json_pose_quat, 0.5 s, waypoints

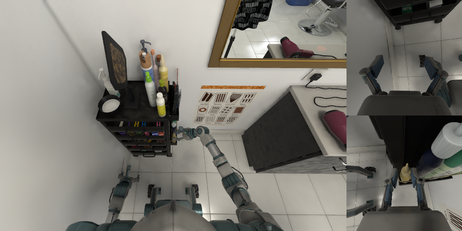R 555 -15 535, 12 75 -64, 99 -11 6, 33. L 309 291 443, 47 8 -88, -15 -98 -16, 96. Base. Head 0 60. Camera 187 1 1470, 50 0 -87, 0 -100 0
{"right": {"position": [0.555, -0.015, 0.535], "rotation": [0.261, -0.667, -0.614, -0.331], "gripper": 0.033}, "left": {"position": [0.309, 0.291, 0.443], "rotation": [0.062, -0.965, 0.092, -0.236], "gripper": 0.096}, "base": [0.000, 0.000, 0.000], "head": [-0.001, 1.046]}

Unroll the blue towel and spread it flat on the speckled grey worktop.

{"right": {"position": [0.545, -0.074, 0.555], "rotation": [0.261, -0.667, -0.614, -0.332]}, "left": {"position": [0.308, 0.291, 0.444]}}
